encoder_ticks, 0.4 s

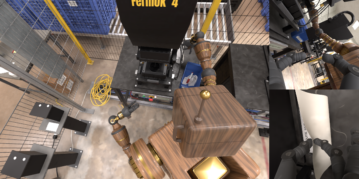R joints 46 45 50 -133 84 -69, 662 -637 111, 41 11 -90, -66 -65 -38, 0, tips 0 -9 146, 23 86 142, 0 7 149, -23 85 142. L joints -1 12 114 108 -86 85, 406 58 194, -6 -99 10, -45 11 89, 33, tips 0 26 129, 23 -102 129, 0 -25 131, -23 -102 129. Torso joints 832. Camera 102 169 1161, 40 -14 -90, -54 -83 -11
2570,2559,2613,539,3008,1266,0,0,-9,146,23,86,142,0,7,149,-23,85,142,2032,2187,3342,3274,1065,3010,33,0,26,129,23,-102,129,0,-25,131,-23,-102,129,832

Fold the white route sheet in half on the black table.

2596,2513,2595,508,2982,1289,0,0,1,142,23,82,143,0,-10,141,-23,79,145,2032,2187,3342,3274,1065,3010,33,0,26,129,23,-103,129,0,-24,130,-23,-102,130,832
